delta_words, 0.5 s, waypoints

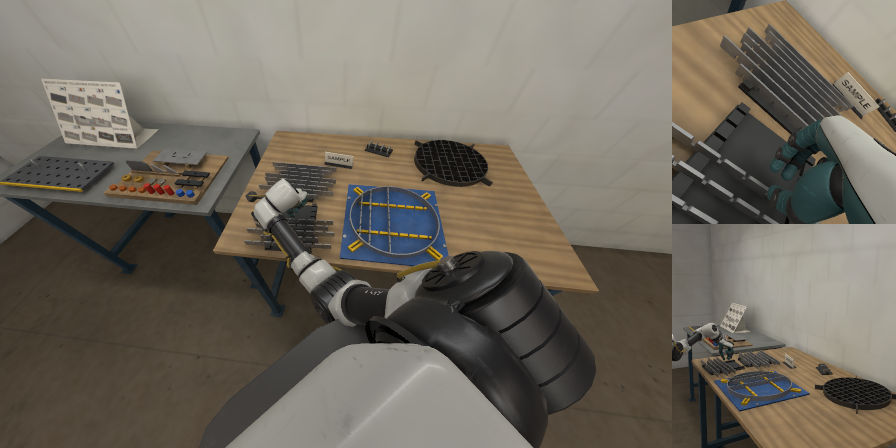R -157 630 542, -1 100 0, 1 0 100, 12, tips 15 34 124, 24 61 126, 7 60 125, -10 40 66, -21 39 59. Base. Head -38 52. Camera 698, 0 79 61, 100 0 0

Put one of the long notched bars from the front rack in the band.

R left 8 down 8 near 2 cw 2 open 1t500500500i500500500m500500500r500500500l500500500 B500500500
